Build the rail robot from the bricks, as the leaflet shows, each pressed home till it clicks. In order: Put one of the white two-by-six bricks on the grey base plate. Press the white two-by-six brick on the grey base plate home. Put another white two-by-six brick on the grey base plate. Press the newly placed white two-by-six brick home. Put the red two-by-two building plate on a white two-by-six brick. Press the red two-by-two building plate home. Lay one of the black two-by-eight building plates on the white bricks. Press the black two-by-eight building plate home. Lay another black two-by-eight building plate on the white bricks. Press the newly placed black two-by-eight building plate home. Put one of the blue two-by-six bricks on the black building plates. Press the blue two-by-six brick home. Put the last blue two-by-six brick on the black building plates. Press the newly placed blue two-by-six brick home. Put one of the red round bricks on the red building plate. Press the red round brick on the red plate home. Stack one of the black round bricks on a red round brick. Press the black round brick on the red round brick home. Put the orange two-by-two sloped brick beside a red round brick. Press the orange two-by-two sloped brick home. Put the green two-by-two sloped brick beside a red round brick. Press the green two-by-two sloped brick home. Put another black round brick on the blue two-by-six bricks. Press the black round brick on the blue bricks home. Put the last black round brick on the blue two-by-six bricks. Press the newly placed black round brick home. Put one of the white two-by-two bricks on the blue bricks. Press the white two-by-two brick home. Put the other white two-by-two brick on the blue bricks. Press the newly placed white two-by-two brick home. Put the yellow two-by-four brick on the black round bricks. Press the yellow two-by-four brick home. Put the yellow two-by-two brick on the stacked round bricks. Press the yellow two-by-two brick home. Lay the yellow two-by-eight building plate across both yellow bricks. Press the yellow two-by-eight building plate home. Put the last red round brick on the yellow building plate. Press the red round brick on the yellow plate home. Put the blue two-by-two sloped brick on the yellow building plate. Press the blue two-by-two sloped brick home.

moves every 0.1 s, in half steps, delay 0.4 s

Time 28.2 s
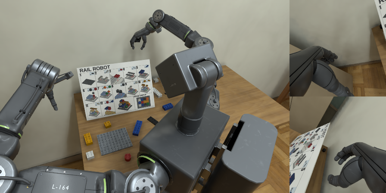C540 R498615503485599492401485501041t513515604i520569605m505568605r492534555l482533549e575594455 L413616379500600500579500438080t513510603i518411604m503410605r489410602l476412586e430588290

R577636493511460486500e523544502
R567636464511456486500e537538497
R553638437508454489500
R546636423506452490500
R543632416504452491500
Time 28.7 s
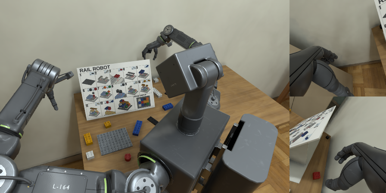C540 R517642513489599496402488486048t513509604i520569605m505569605r492534555l482533550e582606457 L413616379500600499579500438080t513510603i518411604m503410605r489410602l476412586e430588290

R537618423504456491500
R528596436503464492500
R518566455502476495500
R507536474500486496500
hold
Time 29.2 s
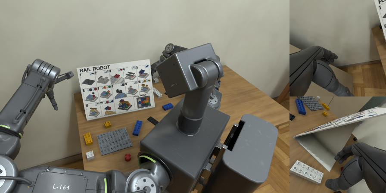C540 R527670499497600499411497454048t513509604i520569605m505569605r492534555l482533550e592614455 L413616379500600499579500438080t513510603i518411604m503410605r489410602l476412586e430588290

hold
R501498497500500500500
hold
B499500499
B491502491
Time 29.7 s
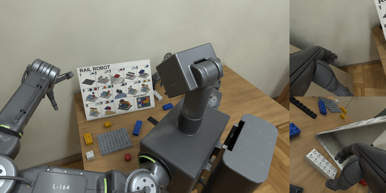C540 R530679493500600499417500444048t513509604i520569605m505569605r492534555l482533550e593616455 L413616379500600499579500438080t513510603i518411604m503410605r489410602l476412586e430588290

B477507477
B462512462
B452515452
B449516449
B453514453
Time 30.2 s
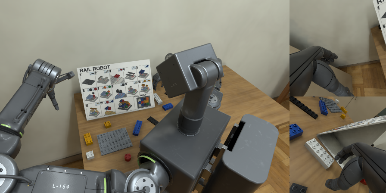C540 R536680491501600499416500446048t513509604i520569605m505569605r492534555l482533550e599616450 L416617381500600499577499436080t513510603i518411604m503410605r489410602l476412586e431588290

B464510464
B480506480
hold
hold
hold
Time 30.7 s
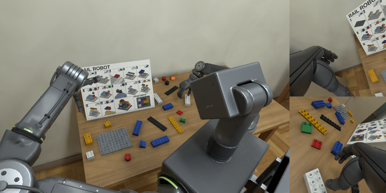C540 R577679468500600500408500461048t513509604i520569605m505569605r492534555l482533550e631616419 L441615378500600500565500424080t513510603i518411604m503410605r489410602l476412586e439588289

hold
hold
hold
hold
hold
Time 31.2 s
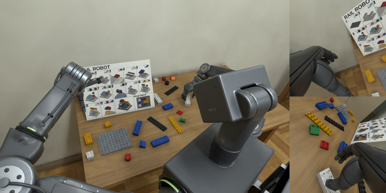C540 R578680468500600499408500462048t513509604i520569605m505569605r492534555l482533550e632616417 L441616380500600499565499424080t513510603i518411604m503410605r489410602l476412586e440588289

hold
hold
hold
Rt500498500i500503500m500501500
Rt500488500i500514497m500508499r500500506l500500501
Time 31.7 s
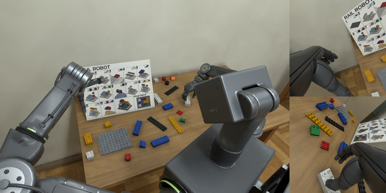C540 R578679468500600499408500462048t513509604i520569605m505569605r492534555l482533550e633616417 L441616379500600499565500424080t513510603i518411604m503410605r489410602l476412586e440588289

Rt499474496i499527493m499521496r498509527l500500515
Rt499468490i498533487m498530492r497541541l497520535
Rt500472486m498528490r497571527l492555531
Rt500483488i499515491m499522489r498566506l490570505
Ri500507495r501535493l494552486
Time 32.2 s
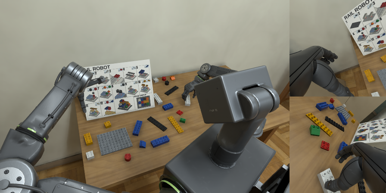C540 R579679468500600499407500462071t513497604i520583603m505578604r492534565l482532554e633616417 L441616379500600499565500424080t513510603i518411604m503410605r489410602l476412586e440588289

Rt500497496r501514493l500520487
Rt500500499i500501499m500501499r501506496l502506494
R491498500500508500500
R475500504500522500500r500501500l500503496
R455500509501540502500i500499501
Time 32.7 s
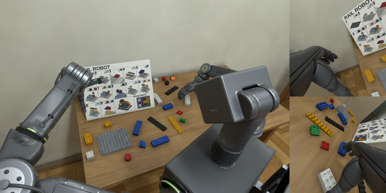C540 R579679468500600499408500462081t512469590i518610590m504610591r489606591l474601575e633616417 L441616379500600499565500424080t513510603i518411604m503410605r489410602l476412586e440588289

R438500515501556502500t500500501
R427500519503568501500t500502501m500499500r500498501l500500501
R420500523503574501500t500505503i500498501m500498501
R415500523504576503500t500501501m500499500
R413500524503576505500t500505504i500496503m500499501r500498501l501499502
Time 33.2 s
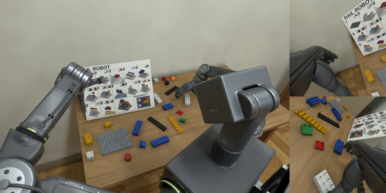C540 R573680469500600499402500480081t512470590i518609590m504610591r489610589l474604571e633616417 L441616379500600499565500424080t513510603i518411604m503410605r489410602l476412586e440588289

R415500523503578505500t500499500i500501500m500501500
R415498523504578504500t500504503i500498502m500499501r500498502l500499501e456488524
R415498523504576503500t500499500i500499501m500498502e445492528
R414498521504576503500t500502501i500497502m500499501l500499501e433496531
R413500519504576503500t500507504i499495503m500497501r500499501e421490531
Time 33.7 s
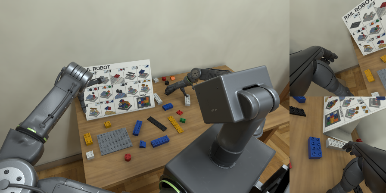C540 R555681475500600500406500534081t512474593i518606593m504609592r489607590l475603573e629615419 L441616379500600499565500424080t513510603i518411604m503410605r489410602l476412586e440588289

R413500519504576503500t500499499i500499500m499500500
R423500516505568502500t500502501i500498501m500499501
R437498514505556502500t500496498i500502499m500499502
R457498508504538503500t501500500i500500501m501500500
Rt500506503i500496502m500498500
